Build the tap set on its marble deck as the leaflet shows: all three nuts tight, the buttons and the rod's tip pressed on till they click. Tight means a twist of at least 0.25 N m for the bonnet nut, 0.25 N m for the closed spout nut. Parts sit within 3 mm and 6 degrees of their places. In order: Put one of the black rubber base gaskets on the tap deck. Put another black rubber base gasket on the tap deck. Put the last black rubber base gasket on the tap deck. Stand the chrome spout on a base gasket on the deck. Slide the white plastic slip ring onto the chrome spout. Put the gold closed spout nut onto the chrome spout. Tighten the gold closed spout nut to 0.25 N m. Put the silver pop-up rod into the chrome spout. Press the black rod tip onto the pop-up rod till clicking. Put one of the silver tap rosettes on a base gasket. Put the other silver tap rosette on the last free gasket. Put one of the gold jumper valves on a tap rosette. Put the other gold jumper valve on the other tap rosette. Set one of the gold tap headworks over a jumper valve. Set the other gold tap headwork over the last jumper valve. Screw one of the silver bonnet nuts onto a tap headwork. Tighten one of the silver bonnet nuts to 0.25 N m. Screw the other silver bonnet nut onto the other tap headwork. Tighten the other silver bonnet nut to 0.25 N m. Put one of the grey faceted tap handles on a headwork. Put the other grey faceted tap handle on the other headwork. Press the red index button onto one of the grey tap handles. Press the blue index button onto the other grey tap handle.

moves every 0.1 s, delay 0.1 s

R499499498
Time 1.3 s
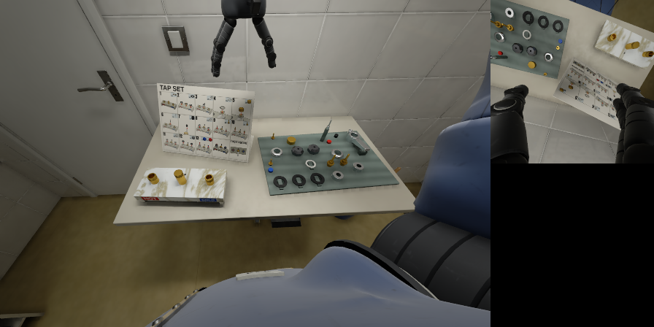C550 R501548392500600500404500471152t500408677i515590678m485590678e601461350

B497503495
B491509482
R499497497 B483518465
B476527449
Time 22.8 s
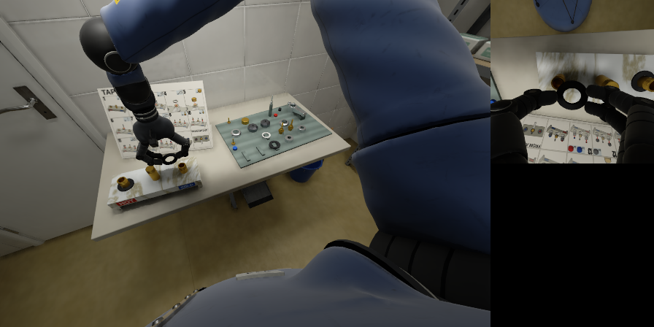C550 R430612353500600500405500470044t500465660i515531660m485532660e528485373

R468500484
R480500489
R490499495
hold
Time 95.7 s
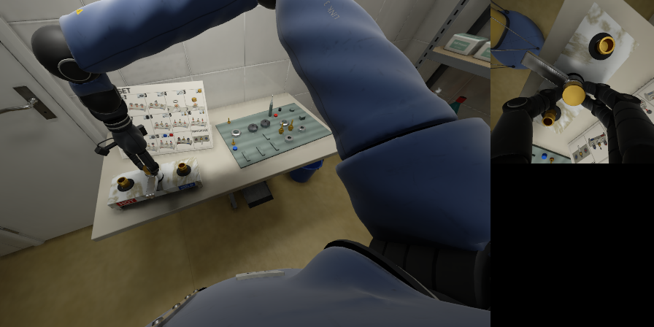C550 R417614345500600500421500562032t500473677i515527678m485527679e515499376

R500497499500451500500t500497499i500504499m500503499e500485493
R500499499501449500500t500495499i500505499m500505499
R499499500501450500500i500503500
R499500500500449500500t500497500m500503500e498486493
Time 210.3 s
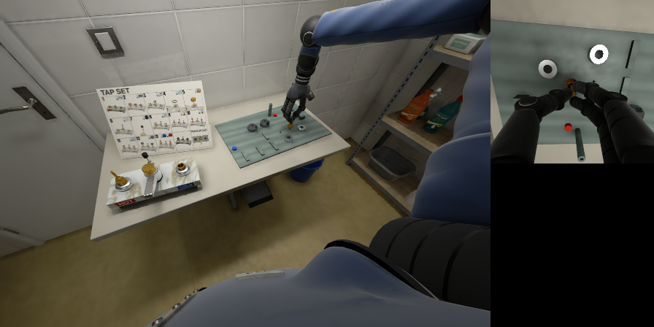C550 R560625434495600496410494456000t500489676i515510678m485506676e634509360

R487486491t500504499i500492497
R475490483t500505498m500499500
R461491475t500507497i500491496e488494506
R452490469m500498500e484492508
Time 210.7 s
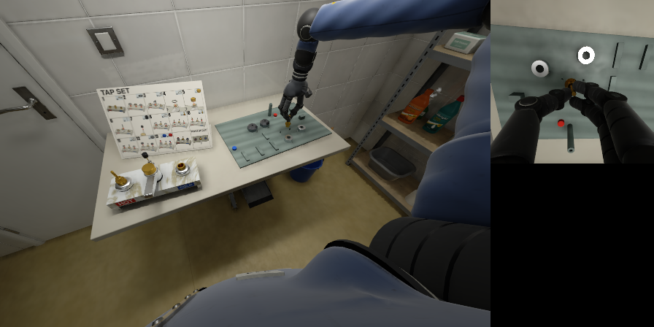C550 R553620429495600496410494456000t500489676i515509678m485505676e633507360

R448489466499501500500t500508497i500490496e481492510
R446489464t500507497e479493511
R445489464499502501500m500498499e477493512
R444489464e475493512
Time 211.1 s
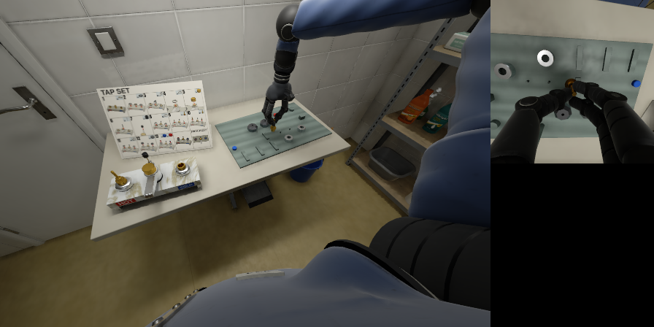C550 R531616416496600496410495457000t500490676i515509678m485504676e625502363

R445488464500502501500e472491512
R445488464500502501500e469493513
R443488463499502501500e466493514
R444489463499502501500e462494514
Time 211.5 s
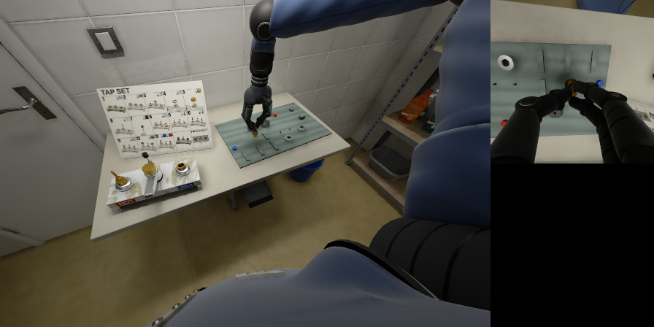C550 R509612401495600497409495460000t500490676i515509678m485504675e613498368

R444489463499503501500e461491512
R444489463
R445489463499502501500
R445489463499502500500e454493510
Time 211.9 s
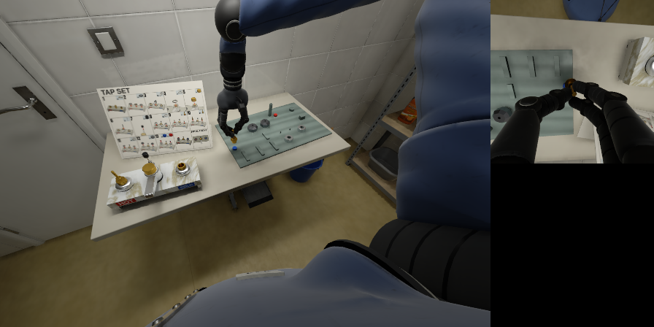C550 R486608386495600497407494463000t500490676i515509678m485504675e595493374

R444488464500502500500e451491508
R444488464500502501500e450492506
R445489463e450494504
R446489463499501501500e449496503
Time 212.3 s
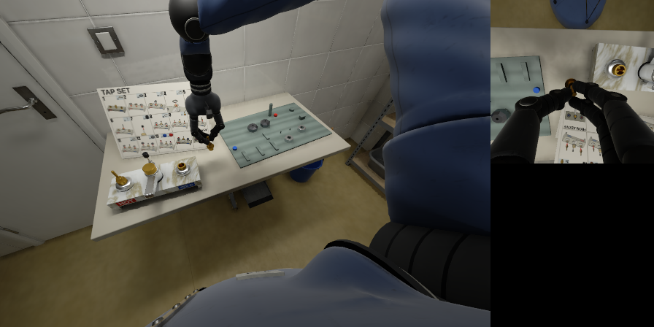C550 R463604372495600497406495466000t500490676i515509678m485504675e574489377

R451491467e454497501
R457493472e459498500
R468497479i500489495e469501500
R478499485e480503501
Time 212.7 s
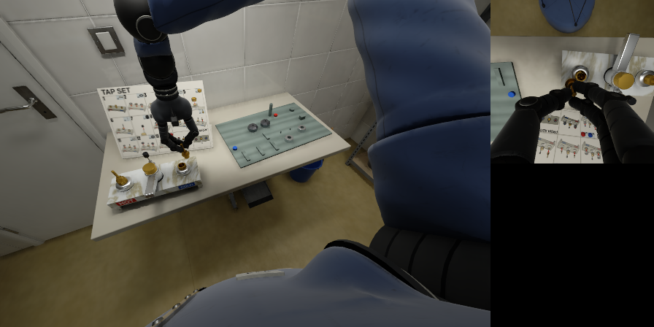C550 R444601359495600497406494466000t500490676i515509678m485504675e553486377

R489500492
R496499496
hold
hold
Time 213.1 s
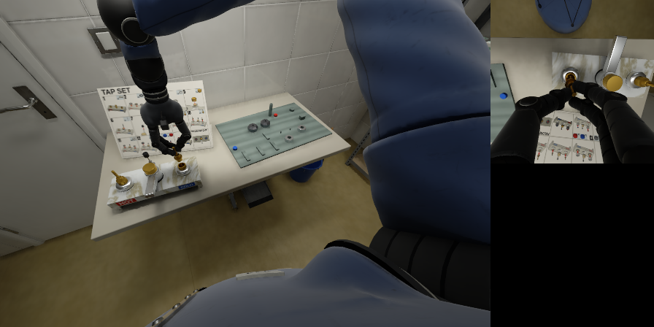C550 R440601357495600497406494466000t500490676i515509678m485504675e547486377

hold
hold
R500499499500501500500
hold
